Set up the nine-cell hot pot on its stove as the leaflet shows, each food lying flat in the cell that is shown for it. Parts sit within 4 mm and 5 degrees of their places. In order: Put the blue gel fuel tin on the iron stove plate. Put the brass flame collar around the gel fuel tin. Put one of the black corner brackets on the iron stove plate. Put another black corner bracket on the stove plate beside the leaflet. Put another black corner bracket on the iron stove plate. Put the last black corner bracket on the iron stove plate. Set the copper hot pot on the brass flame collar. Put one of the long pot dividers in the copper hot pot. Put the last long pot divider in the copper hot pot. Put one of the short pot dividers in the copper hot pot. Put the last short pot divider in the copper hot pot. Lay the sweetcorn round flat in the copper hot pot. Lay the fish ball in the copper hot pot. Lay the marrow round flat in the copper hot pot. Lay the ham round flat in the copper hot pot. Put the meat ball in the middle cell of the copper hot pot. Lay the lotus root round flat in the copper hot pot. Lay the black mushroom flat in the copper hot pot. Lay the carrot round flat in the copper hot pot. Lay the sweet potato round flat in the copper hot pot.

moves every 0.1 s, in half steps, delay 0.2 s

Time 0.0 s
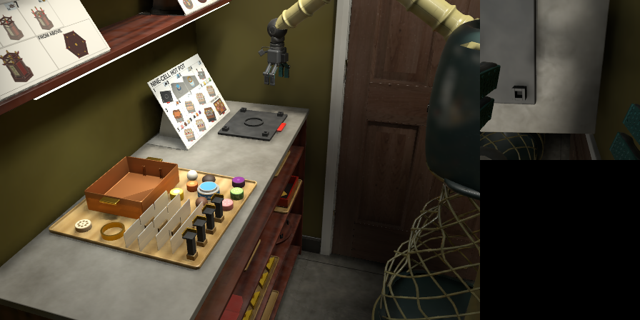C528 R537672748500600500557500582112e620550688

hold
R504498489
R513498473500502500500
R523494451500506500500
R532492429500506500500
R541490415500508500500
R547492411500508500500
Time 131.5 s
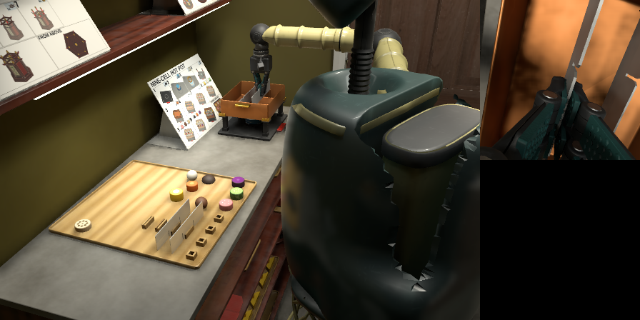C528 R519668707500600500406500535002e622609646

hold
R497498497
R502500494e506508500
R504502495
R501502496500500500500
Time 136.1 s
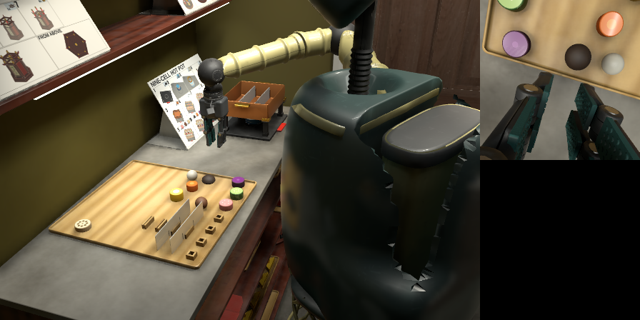C528 R475671595501600500407501536026e583601646

R463516397e412500479
R460516399e409500475
R459514401499502502500e405500468
R460512399e407500464
R461510397e406500459
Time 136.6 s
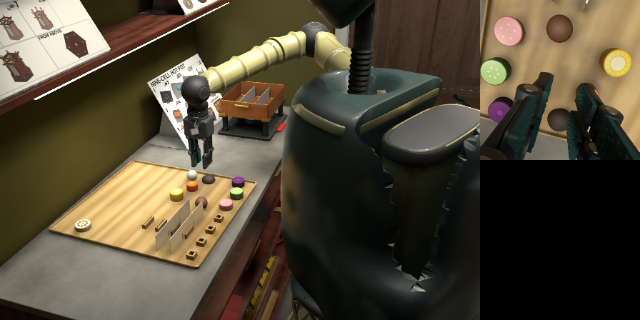C528 R464675567501600500407501536026e558601640

R461510397e408500456
R461514401e409508452
R463520406e414510450
R470530417e426518454
R474536428e435524458
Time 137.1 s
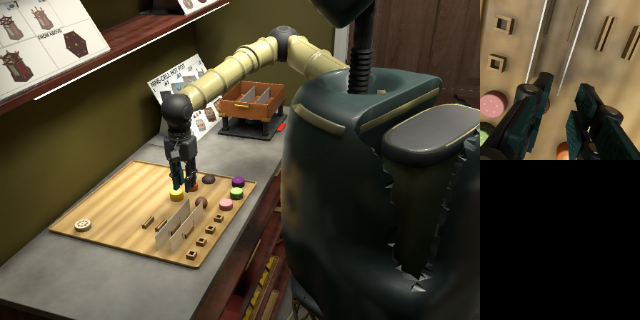C528 R453679539500600500407500537026e531601628

R482538452
R490534477
R497520492
hold
hold
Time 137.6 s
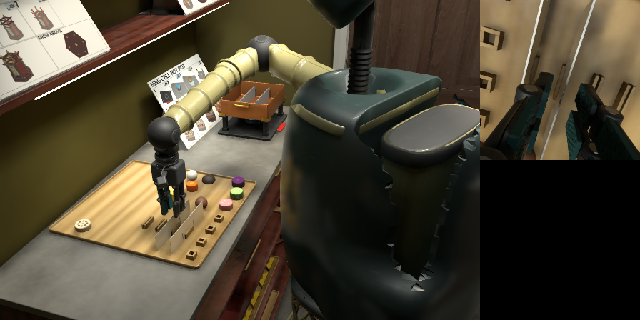C528 R447688523501600500407500537026e516606618

R499516502
R497534503e499524504
R499542504e496532500
R499542502e494526498
R500530500e496516499
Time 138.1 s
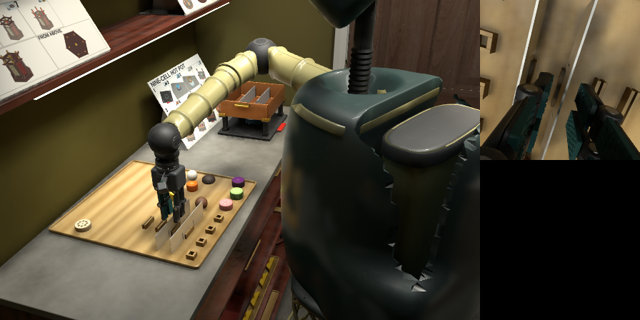C528 R447692523500600500407500537026e515609618

R500514500e498510499
R500506500
hold
hold
R501500498500500500474
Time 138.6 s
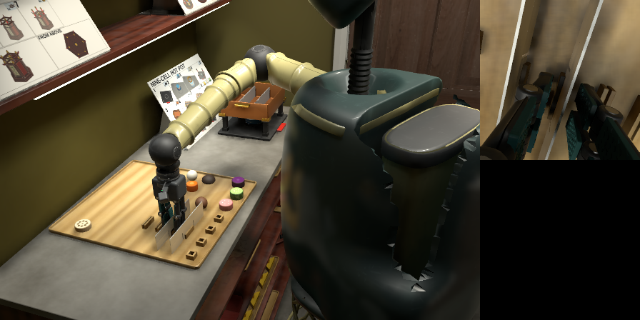C528 R446699523500600500407500537026e514613618

hold
hold
hold
hold
hold
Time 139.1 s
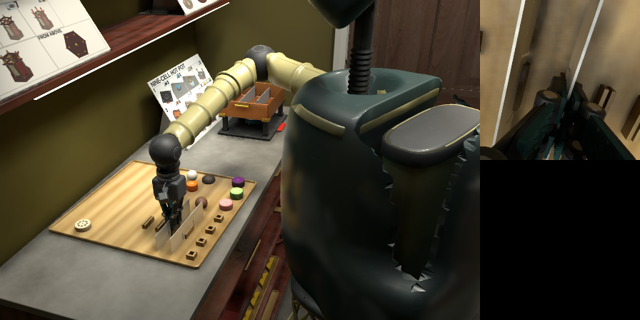C528 R446699523500600500407500537002e514613618

R500488500
R501470503
R505450510500504500500e514474508
R510434525500508500500e530466518
R516434547500510500500e547462529
R527450568499516497500e564468540
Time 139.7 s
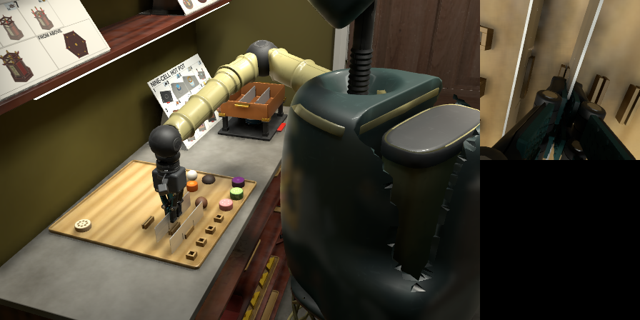C528 R447691525500600500408500539002e516609619

R531466585499520497500e579480550
R532476594500522500500e586488550
R531480598500522500500e587490547
R532482600501522498500e588492543
R532484600503522499500e588494538
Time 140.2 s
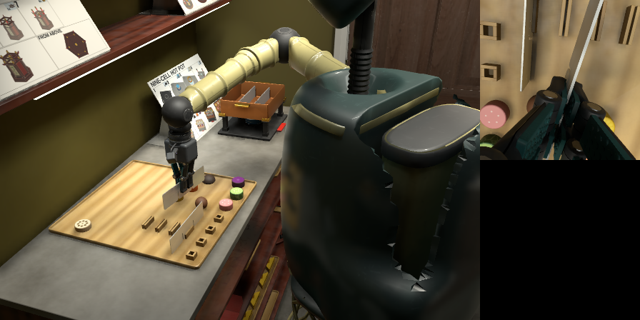C528 R455680546500600499416500554002e535602631

R533482597503522499500e583490530
R534480595501522498500e585492529
R531478596500522500500e585492524
R533478598500522500500e585490520
R535480597501522498500e580494516
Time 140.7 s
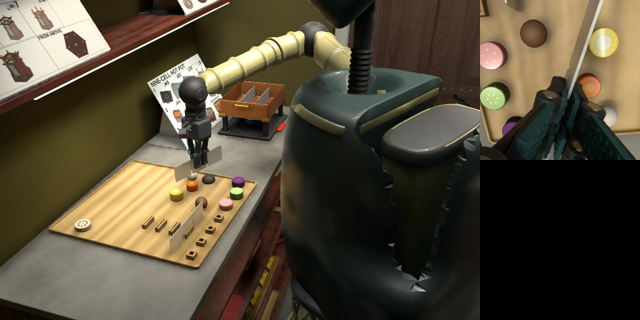C528 R464675574500600499429501571002e560600641

R535482597501522498500e578502515
R533480598503522499500e577498513
R533480598502522501500e572494507
R531482596500522500500e567498505
R530482595501522498500e561502504
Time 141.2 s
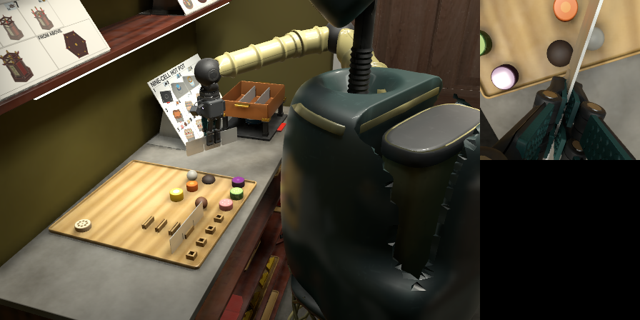C528 R473670601500600499446501584002e583600646

R532484594503522499500e555502502
R535484593503522499500e558500501
R535480593502522501500e552500499
R534478595500522500500e546502498
R532478600500522500500e537500497
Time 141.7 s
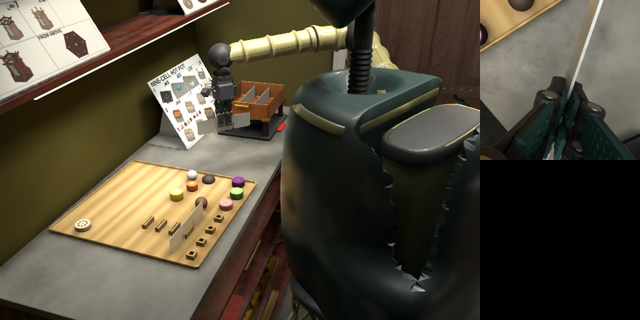C528 R483666628500600499465501594002e600600647

R530480600503522499500e536496497
R531482596503522499500e531500497
R532480594500522500500e527500498
R531478596500522500500e520498497
R531478598503524499500e516498498
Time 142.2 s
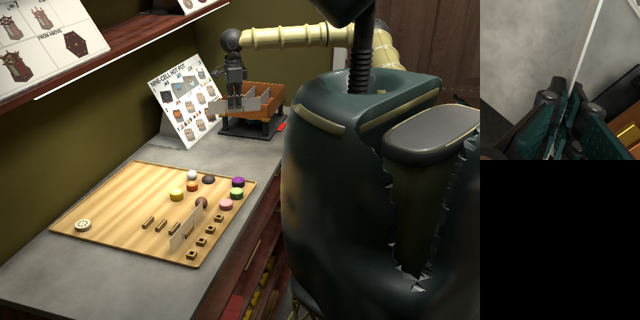C528 R492660655500600499486501599002e611600646

R531478596503522499500e511498498
R532476594503522499500e507496498
R534478595502522501500e507498498
R533480592502522501500e500498500
R532482594503522499500e494496500
